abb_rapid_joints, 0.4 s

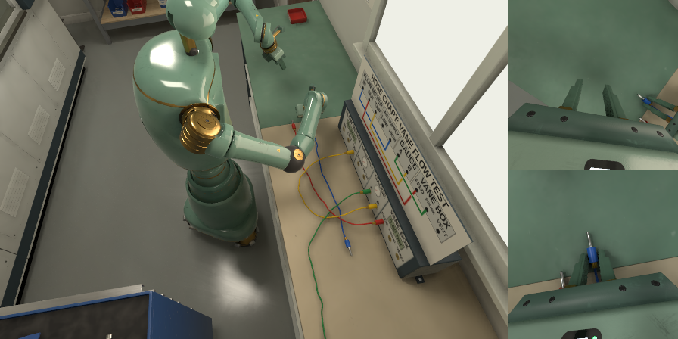R joints 66 12 -74 81 93 -77 -7, 489 73 836, 0 50 -87, 100 0 0, 20. L joints 114 64 -113 140 94 -101 135, 413 282 969, 38 18 -91, 42 -91 0, 38. Torso joints 305. Base. Camera 200 -803 1813, 1 54 -84, 99 -14 -8
T_ROB_R: MoveAbsJ [65.9,11.9,-74.3,80.7,93.2,-77.1,-7.4], vmax, fine, tool0;
T_ROB_R: g_MoveTo 20.3;
T_ROB_L: MoveAbsJ [113.8,64.0,-113.3,140.0,93.6,-101.1,134.9], vmax, fine, tool0;
T_ROB_L: g_MoveTo 38.3;
Set_torso [304.8];
Set_base [0.0,0.0,0.0];

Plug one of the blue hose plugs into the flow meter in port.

T_ROB_R: MoveAbsJ [66.6,12.5,-74.3,82.1,93.3,-77.6,-5.2], vmax, fine, tool0;
T_ROB_R: g_MoveTo 0.2;
T_ROB_L: MoveAbsJ [113.8,64.0,-113.3,140.0,93.6,-101.2,135.0], vmax, fine, tool0;
Set_base [0.1,0.0,0.0];
